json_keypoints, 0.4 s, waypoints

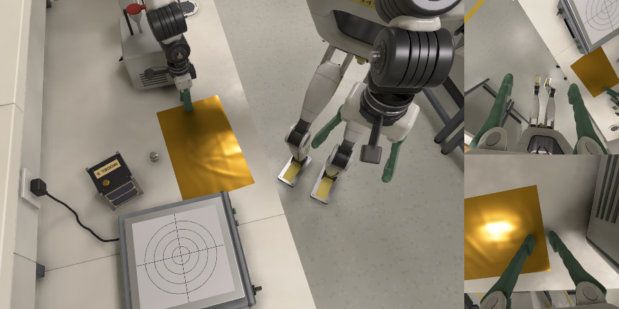R 426 -429 21, 0 1 -100, -63 -78 -1, 32. L 580 117 383, 0 0 -100, 0 -100 0, 124. Camera 961 98 951, -41 -27 -87, -52 85 -2
{"right": {"points": [425.2, -429.9, 140.6, 442.0, -408.7, 20.8, 409.3, -449.1, 20.3]}, "left": {"points": [580.4, 116.6, 503.3, 580.4, 44.6, 383.3, 580.4, 188.6, 383.3]}}

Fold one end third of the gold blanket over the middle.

{"right": {"points": [424.5, -429.2, 134.3, 441.4, -408.0, 14.6, 408.7, -448.4, 14.1]}, "left": {"points": [579.9, 116.9, 503.8, 580.0, 44.8, 383.8, 579.9, 188.8, 383.8]}}
